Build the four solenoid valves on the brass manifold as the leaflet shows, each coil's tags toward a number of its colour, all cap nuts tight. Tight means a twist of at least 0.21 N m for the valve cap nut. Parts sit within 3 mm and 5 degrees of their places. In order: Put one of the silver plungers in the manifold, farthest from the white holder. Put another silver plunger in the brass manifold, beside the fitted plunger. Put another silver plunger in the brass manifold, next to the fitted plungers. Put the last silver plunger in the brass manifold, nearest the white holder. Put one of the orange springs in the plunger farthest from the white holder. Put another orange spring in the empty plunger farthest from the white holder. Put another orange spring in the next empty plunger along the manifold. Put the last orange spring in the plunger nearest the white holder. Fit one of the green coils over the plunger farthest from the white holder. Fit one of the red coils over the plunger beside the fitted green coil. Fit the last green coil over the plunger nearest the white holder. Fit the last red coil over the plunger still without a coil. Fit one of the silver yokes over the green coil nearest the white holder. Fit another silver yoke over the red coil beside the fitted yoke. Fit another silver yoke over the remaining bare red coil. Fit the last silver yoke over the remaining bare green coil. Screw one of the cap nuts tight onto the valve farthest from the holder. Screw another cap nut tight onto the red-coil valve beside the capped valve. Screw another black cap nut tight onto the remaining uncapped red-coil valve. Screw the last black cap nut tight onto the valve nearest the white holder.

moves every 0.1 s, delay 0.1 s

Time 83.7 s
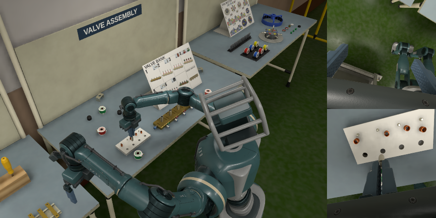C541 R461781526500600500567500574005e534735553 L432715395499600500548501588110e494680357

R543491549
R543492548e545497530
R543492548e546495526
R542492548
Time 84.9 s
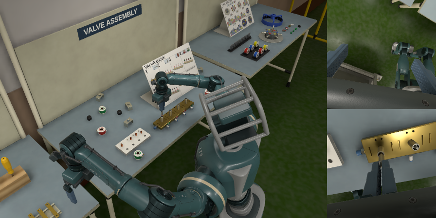C541 R497777567500600500567500574005e570735572 L432715395499600500548501588110e494680357

R499503499
R499507498
R500508499
R500506500
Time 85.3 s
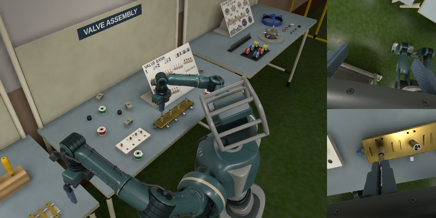C541 R497779566500600500567500574005e570736572 L432715395499600500548501588110e494680357

R500504500
R499502500500499500500
R499501501500492500500
R499501501500488500500
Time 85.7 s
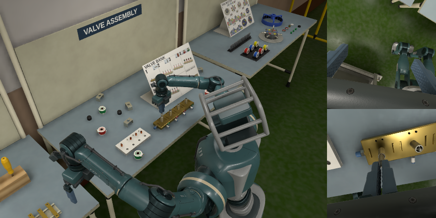C541 R497780566500600500566500575005e570737572 L432715395499600500548501588110e494680357

R499501500500498501500
R499500499500508501500
R501500499500502500500
R502500499500492500500
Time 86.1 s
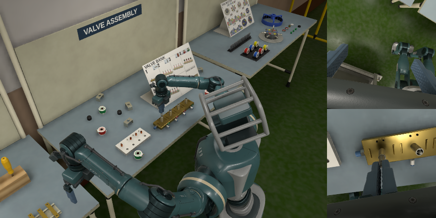C541 R496781566500600500565500576005e570737572 L432715395499600500548501588110e494680357

R501501501500498500500
R500501502500509500500e501496501
R500501501500510500500
R500501500
